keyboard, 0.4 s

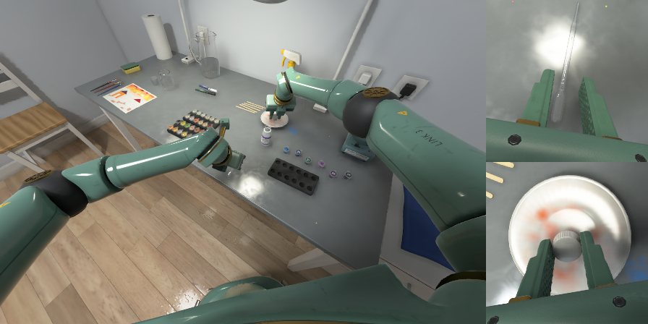R 146 467 604, -2 93 37, 100 1 2, 28. L -34 449 338, 21 86 47, 91 1 -42, 27. Camera 501, 0 80 59, 100 0 0

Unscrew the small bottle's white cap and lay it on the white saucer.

R> d1 f11 x2 L> d1 f22 w4 q1 x6
